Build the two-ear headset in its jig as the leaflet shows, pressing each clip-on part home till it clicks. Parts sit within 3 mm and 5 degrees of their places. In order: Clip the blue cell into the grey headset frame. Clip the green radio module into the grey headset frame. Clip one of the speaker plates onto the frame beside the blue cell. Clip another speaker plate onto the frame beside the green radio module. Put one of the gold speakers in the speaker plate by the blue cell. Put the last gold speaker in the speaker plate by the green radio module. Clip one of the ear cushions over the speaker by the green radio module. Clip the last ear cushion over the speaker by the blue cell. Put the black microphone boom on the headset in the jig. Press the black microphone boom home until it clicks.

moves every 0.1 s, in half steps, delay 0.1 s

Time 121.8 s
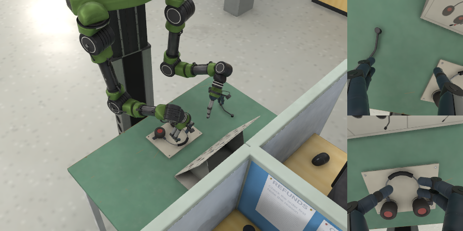C547 R522842534499600500426499432039t500472630i512529631m488527631e438812562 L570840579503600494449496414126t500572646i512429647m488426647e505814635

R627504622500490497500t500508500i500487500 L668496567507454504500
R626506621501492498500i500494500m500495500 L667496572506458502500
R626504621t500505500i500494500m500495500 L666498576506462502500i500499500
R627504622503496497500t500503499i500499499m500498500 L660498577506466502500
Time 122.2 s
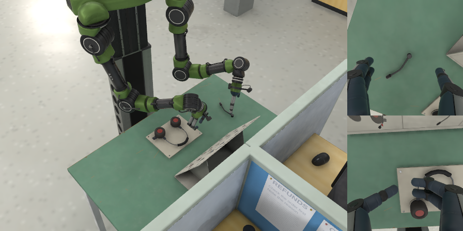C547 R544843554499600499430499428023t500480630i512519631m488519631e451809564 L598839590502600497472498404126t500575645i512426646m488426647e523814629

R629500621t500505497i500497498m500497498 L651498575505468504500
R628500618t500502499i500499499m500499499 L629498564503474503500
R628500615t500503499i500497499m500498499 L601496551503480500500
R620506609t500503498i500496499m500497499 L561496533
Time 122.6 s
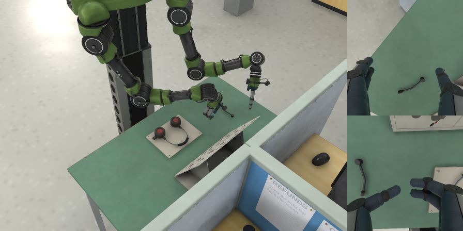C547 R565844573499600500431500428016t500483628i512517630m488517629e468801568 L621840601499600499488499401126t500575645i512426646m488426647e541810628

R610514600t500500501i500500501m500500501 L528496516
R588534582t500498501i500501501
R566554561500502497500t500497502
R540564536500504497500 L497498500
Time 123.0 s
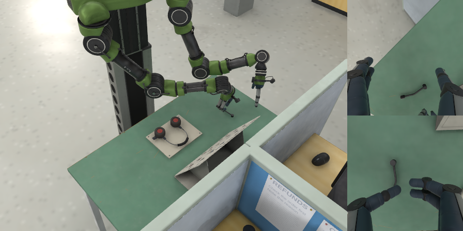C547 R583850588499600500431500428017t500483629i512516630m488516630e483790573 L625839603500600500490500401126t500575645i512426646m488426647e544809628

R521560518
R508540506
hold
hold
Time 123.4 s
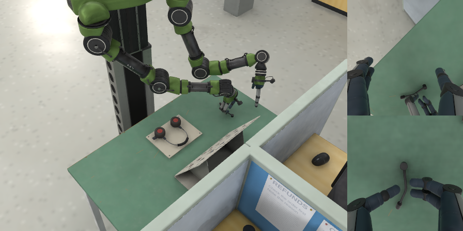C547 R585856589500600500430500429017t500482629i512516630m488516630e487786574 L625839603500600500490500401126t500575645i512426646m488426647e544809628

hold
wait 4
R496498499
R494498498 L496496499
hold
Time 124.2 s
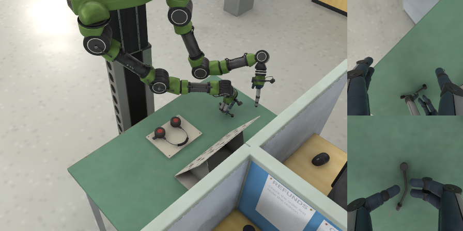C547 R585857589501600500430500429017t500482629i512516630m488516630e487787574 L625839603500600500490500401126t500575645i512426646m488426647e544809628

hold
hold
hold
R496518502500498500500
R495536503
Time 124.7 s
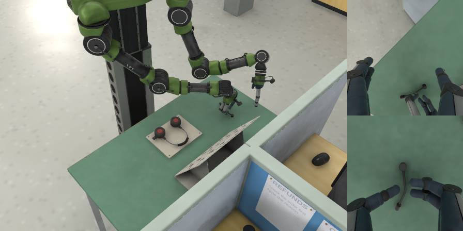C547 R585857589501600500430500429017t500482629i512516630m488516630e487787574 L624839602500600500490500401126t500575645i512426646m488426647e544809628

R493540502500496500500
R493526502t500504500i500496500m500496500
R496510502t500505500i500495500m500495500
Rt500505500
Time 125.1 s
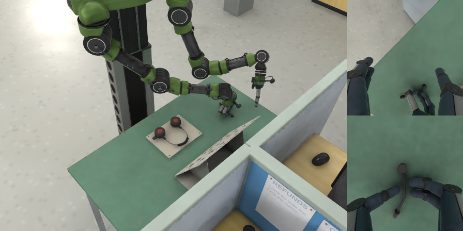C547 R584862589500600500431500428012t500485629i512514630m488514630e488786574 L625839603500600500490500401126t500575645i512426646m488426647e544809628

Rt500505500i500495500m500495500
Rt500504500i500495500m500495500
Rt500504500i500495500m500495500
Rt500499501i500501500m500495500
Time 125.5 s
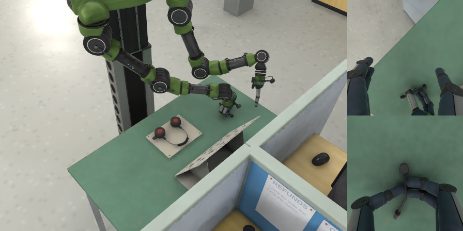C547 R584862590500600500431500428003t500489629i512509631m488509631e488785574 L624839603500600500490500401126t500575645i512426646m488426647e544809628

R496500499t500502498i500498498m500498498
Rt500506496i500495497m500496497
R496494499t500509494i500493496m500495496
R496482502
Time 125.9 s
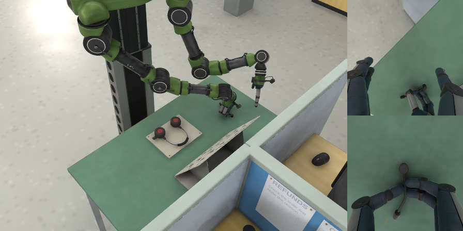C547 R584863589500600500431500428001t500490628i512509630m488508630e488786574 L624839602500600500490500401126t500575645i512426646m488426647e544809628

R494458500m500494497
R487436500500498500500t500507496
R475420492500496500500i500494497
R457414482500494500500
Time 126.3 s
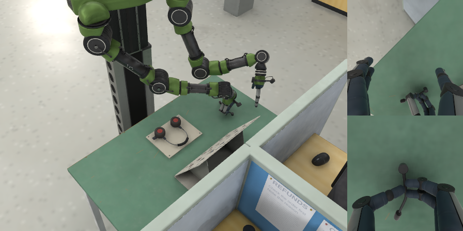C547 R583854589501600500432501427000t500491628i512508630m488508630e484789574 L625839603500600500490500401126t500575645i512426646m488426647e544809628

R434426473500494500500
R415444465499494502500
R390468457499492502500
R371484449500492503500
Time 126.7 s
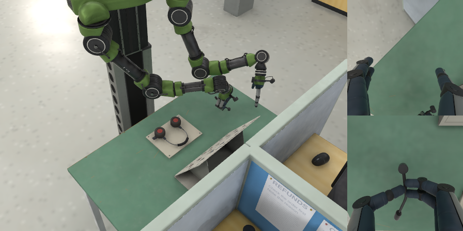C547 R573845585501600500434501425000t500491628i512508630m488508630e473798572 L624839603500600500490500401126t500575645i512426646m488426647e544809628

R352492444500492503500
R343494439500492503500
R337498434499492502500
R333502431499492502500
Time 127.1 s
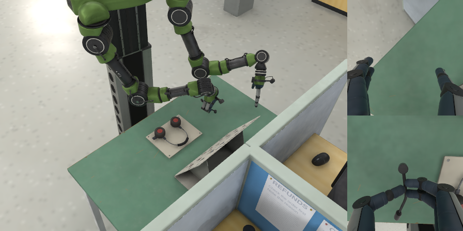C547 R547843575501600500438501422000t500491628i512508630m488508630e452809569 L624839602500600500490500401126t500575645i512426646m488426647e544809628

R332504432
R334502434500496503500
R332500435
R331498434500500503500
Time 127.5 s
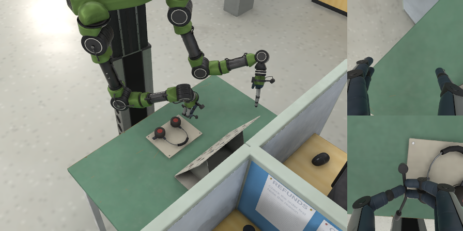C547 R523843566501600500440501420000t500491627i512508630m488508630e429814570 L624839602500600500490500401126t500575645i512426646m488426647e544809628

R329498433499506502500
R331500431499512502500t500506497i500494497m500493496
R332506432499520502500
R338514435499524502500
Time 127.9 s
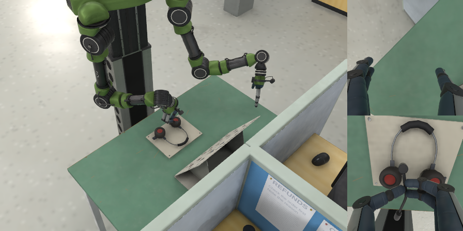C547 R496843555501600500437501422000t500491628i512508630m488507630e408813579 L624839602500600500490500401126t500575645i512426646m488426647e544809628

R360536446500524503500
R391556458499520502500
R434560476499514502500
R468550489
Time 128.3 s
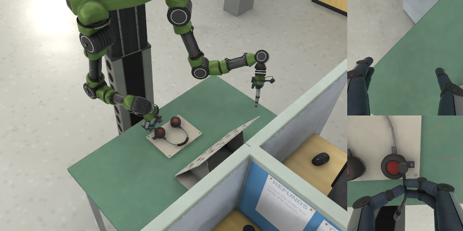C547 R474848547501600500428501431000t500491628i512508630m488507630e399810593 L624839603500600500490500401126t500575645i512426646m488426647e544809628

R488530495
R496514499
hold
hold
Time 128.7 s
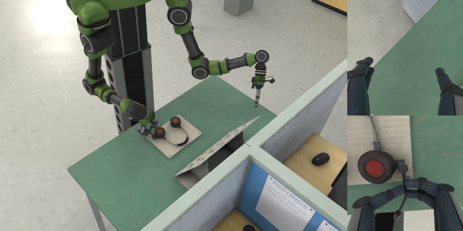C547 R472853545501600500426500432000t500491628i512508630m488507630e398809594 L624839602500600500490500401126t500575645i512426646m488426647e544809628

hold
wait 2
R503506503500502500500
R508512506500504500500
hold
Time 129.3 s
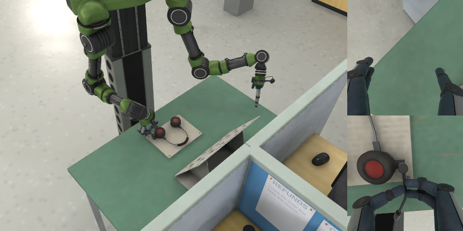C547 R472854546500600500426500433000t500491628i512508630m488507630e398809594 L624839602500600500490500401126t500575645i512426646m488426647e544809628

R505506504
hold
hold
hold
hold
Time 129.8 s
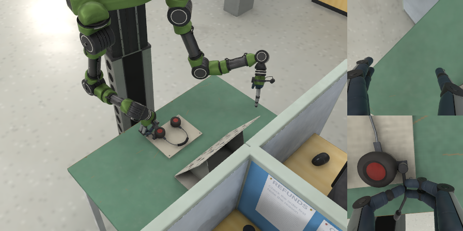C547 R473855546500600500425500434000t500491628i512508630m488507630e397809593 L624839602500600500490500401126t500575645i512426646m488426647e544809628

hold
R497500500
R499504502
hold
R500504503
R499504502
hold
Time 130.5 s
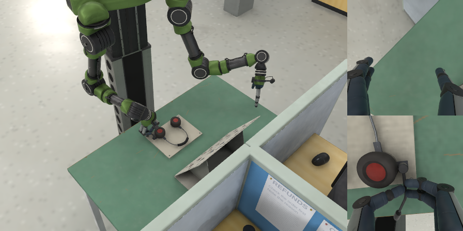C547 R473856546500600500425500434000t500491628i512508630m488507630e397809593 L624839602500600500490500401126t500575645i512426646m488426647e544809628

hold
R498502499
hold
Rt500505498i500496498m500495496
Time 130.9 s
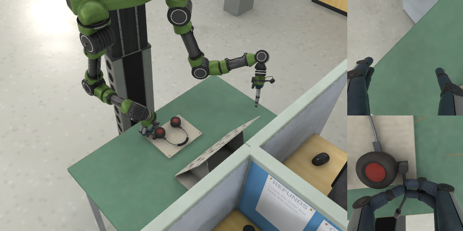C547 R473857546500600500425500434000t500491628i512508630m488507630e397809593 L624839602500600500490500401126t500575645i512426646m488426647e544809628

Rt500502500i500498500m500498498
R499502502
hold
Ri500498499m500498499
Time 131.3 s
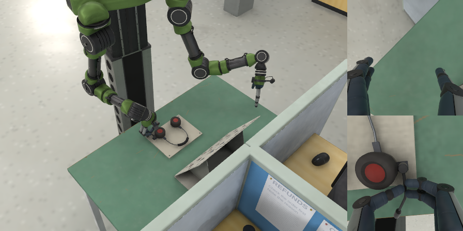C547 R474857546500600500425500434000t500490629i512508631m488507629e397809593 L624839602500600500490500401126t500575645i512426646m488426647e544809628

Rt500504498i500497498
Rm500497499
Ri500496498m500497498
hold
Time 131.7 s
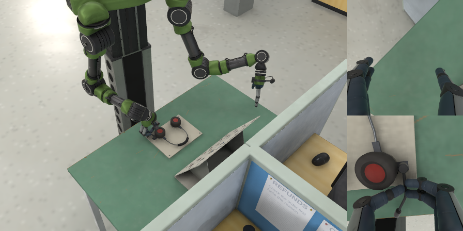C547 R474857546500600500425500434000t500491629i512508630m488507630e397809593 L624839602500600500490500401126t500575645i512426646m488426647e544809628

hold
R497496500
R497494500t500505497m500496498
hold
R496498502
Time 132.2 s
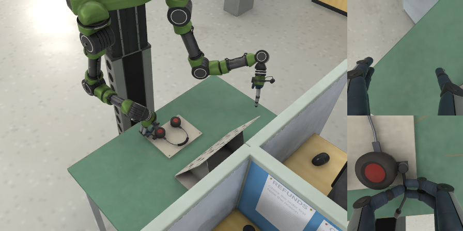C547 R473856546500600500425500434000t500491629i512508630m488507630e397809593 L624839602500600500490500401126t500575645i512426646m488426647e544809628

hold
R495502503t500505497i500495497
R496502502
hold
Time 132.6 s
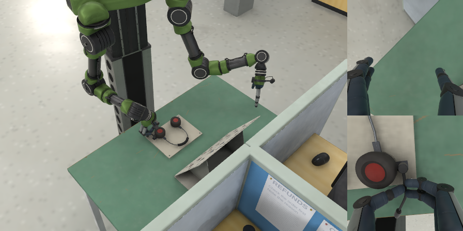C547 R473856546500600500425500434000t500491629i512508630m488507630e397809594 L624839602500600500490500401126t500575645i512426646m488426647e544809628

hold
R499500502
hold
hold
